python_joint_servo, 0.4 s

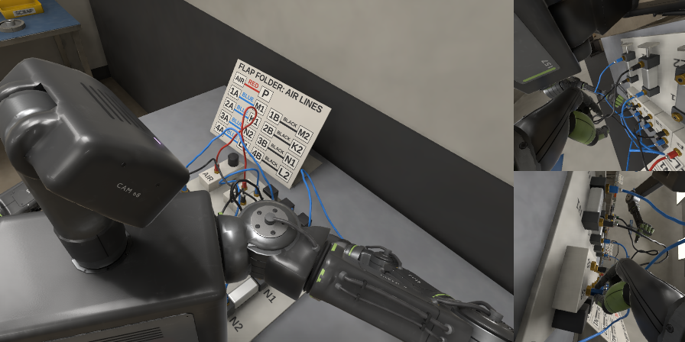R joints 92 133 -138 115 -12 43 -10, 215 -407 67, 84 -3 -54, 12 98 13, 0, tips 10 37 123, 16 58 126, 7 45 63, -11 43 56, -22 42 51. L joints 48 31 -57 114 -63 61 46, 309 -79 217, 18 -92 -34, 98 19 0, 11, tips 15 -28 124, 15 -66 125, 6 -43 74, -10 -40 66, -21 -39 60. Torso joints 461. Base. Camera -228 -118 826, 68 -19 -71, -22 -97 6
right.servo_j([1.606, 2.317, -2.411, 2.009, -0.209, 0.750, -0.181])
right.gripper.move(0.000)
right.move_thumb(0.010, 0.037, 0.123)
right.move_index(0.016, 0.058, 0.126)
right.move_middle(0.007, 0.045, 0.063)
right.move_ring(-0.011, 0.043, 0.056)
right.move_little(-0.022, 0.042, 0.051)
left.servo_j([0.835, 0.535, -1.002, 1.990, -1.094, 1.063, 0.801])
left.gripper.move(0.011)
left.move_thumb(0.015, -0.028, 0.124)
left.move_index(0.015, -0.066, 0.125)
left.move_middle(0.006, -0.043, 0.074)
left.move_ring(-0.010, -0.040, 0.066)
left.move_little(-0.021, -0.039, 0.060)
torso.move(0.461)
base.move(0.000, 0.000, 0.000)

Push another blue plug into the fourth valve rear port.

right.servo_j([1.585, 2.316, -2.388, 2.022, -0.210, 0.740, -0.169])
right.move_thumb(0.019, 0.066, 0.110)
right.move_index(0.022, 0.026, 0.109)
right.move_little(-0.021, 0.042, 0.051)
left.servo_j([0.836, 0.535, -1.002, 1.991, -1.094, 1.063, 0.802])
left.move_index(0.015, -0.065, 0.125)
left.move_middle(0.006, -0.044, 0.074)
